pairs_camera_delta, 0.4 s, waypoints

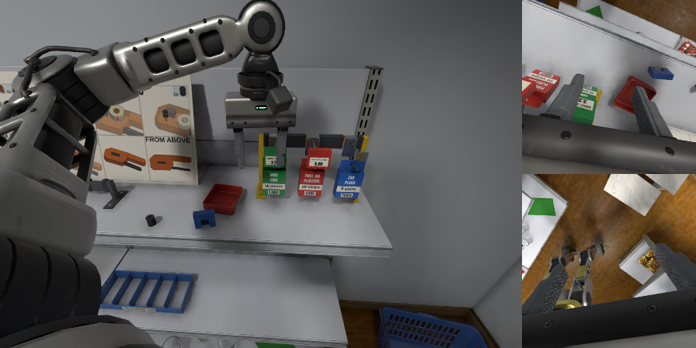R 518 152 8, 0 85 53, 76 35 -55, 110. L -1 -25 419, 0 84 54, -100 4 -5, 60. Base. Head 41 32. Camera 377, 0 -85 -53

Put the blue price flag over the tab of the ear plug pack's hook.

R: position x=+0 y=+0 z=+0 rotation rx=+0.0 ry=+0.0 rz=+0.0 | L: position x=-127 y=+85 z=+62 rotation rx=-1.2 ry=-6.5 rz=-3.7 | base forward=+0 left=+0 turn_left=+0.0
